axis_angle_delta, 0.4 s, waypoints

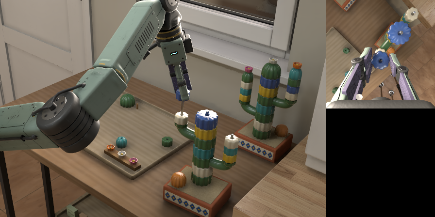R 626 -341 315, 18 -19 -96, -71 -70 1, 34. Base. Camera -208 -955 860, 67 54 -50, 64 -77 3

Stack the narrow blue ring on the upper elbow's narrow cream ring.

position: -0.1 0.0 -4.0; gripper: 2.8
